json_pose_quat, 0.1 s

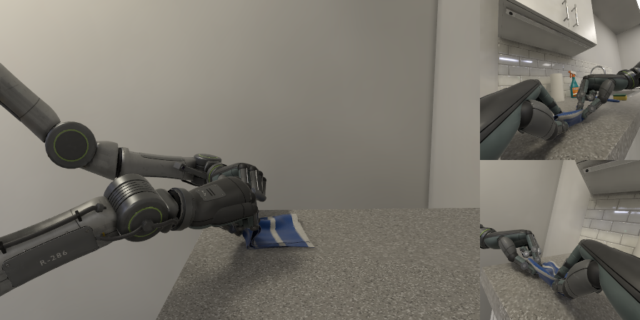R 516 -217 36, 60 27 -76, 80 -29 53, 0, tips 17 45 149, 20 62 150, 8 54 74, -12 51 66, -26 50 60. L 571 -158 33, -39 -72 -57, -31 69 -65, 0, tips 18 -45 149, 20 -62 150, 7 -53 75, -12 -51 67, -26 -50 61. Camera 68 -789 309, 61 77 -20, 78 -63 -5
{"right": {"position": [0.516, -0.217, 0.036], "rotation": [0.089, 0.729, 0.588, 0.338], "gripper": 0.000, "thumb": [0.017, 0.045, 0.149], "index": [0.020, 0.062, 0.150], "middle": [0.008, 0.054, 0.074], "ring": [-0.012, 0.051, 0.066], "little": [-0.026, 0.050, 0.060]}, "left": {"position": [0.571, -0.158, 0.033], "rotation": [0.251, 0.067, -0.884, 0.388], "gripper": 0.000, "thumb": [0.018, -0.045, 0.149], "index": [0.020, -0.062, 0.150], "middle": [0.007, -0.053, 0.075], "ring": [-0.012, -0.051, 0.067], "little": [-0.026, -0.050, 0.061]}}

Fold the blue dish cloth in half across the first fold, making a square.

{"right": {"position": [0.514, -0.216, 0.035], "rotation": [0.085, 0.729, 0.588, 0.338], "thumb": [0.021, 0.075, 0.137], "index": [0.024, 0.035, 0.139], "ring": [-0.012, 0.052, 0.066]}, "left": {"position": [0.570, -0.157, 0.032], "rotation": [0.251, 0.066, -0.885, 0.387], "thumb": [0.021, -0.071, 0.138], "index": [0.025, -0.037, 0.138], "little": [-0.025, -0.049, 0.061]}}
